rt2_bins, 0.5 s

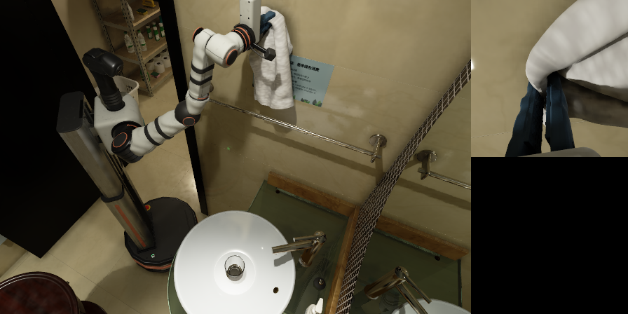R 585 -165 831, 85 53 5, 4 3 -100, 9. Camera 239 -904 1180, 20 60 -77, 95 -31 0

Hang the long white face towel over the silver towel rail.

0 129 129 128 138 115 158 254
